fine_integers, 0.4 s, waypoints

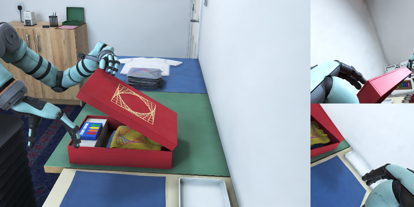R 446 -215 180, 8 0 -100, 99 9 8, 81, tips 13 -9 104, 18 88 105, 3 89 105. L 480 129 210, 5 -85 -53, -60 40 -69, 46, tips 13 -10 105, 18 -68 105, 3 -69 105. Base. Camera 692 -720 512, -6 91 -41, 100 8 2
44558,-21507,17989,20772,22773,907,8060,1274,-949,10359,1781,8814,10458,333,8876,10520,48010,12861,21006,8350,-23998,13519,4569,1297,-1021,10466,1775,-6839,10529,303,-6861,10524,0,0,0

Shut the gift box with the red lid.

44572,-21524,17977,20775,22774,925,8060,1276,-934,10355,1784,8863,10457,335,8844,10494,46229,12665,18122,7744,-25300,13527,4547,1307,-1023,10466,1780,-6800,10548,300,-6861,10524,-20,-19,-3
